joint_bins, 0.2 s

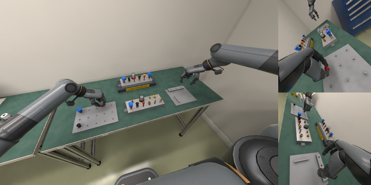R joints 84 102 -93 92 140 -54 -58, 541 -456 140, 2 3 -100, 67 74 4, 29, tips 17 15 123, 26 77 125, 6 44 75, -13 40 67. L joints 39 57 -37 107 90 -67 -34, 553 136 52, 0 -4 -100, -22 98 -4, 0, tips 17 -35 123, 25 -60 124, 6 -44 73, -13 -40 64. Torso joints 610. Base. Head -14 45. Camera 129 -19 538, 69 -17 -71, -24 -97 0

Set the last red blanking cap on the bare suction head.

129 128 128 128 127 127 129 77 128 128 128 128 128 128 128 128 128 128 128 128 138 121 113 143 101 138 176 1 128 128 128 128 128 128 128 128 126 128 128 126 127 128 128 128 128 128
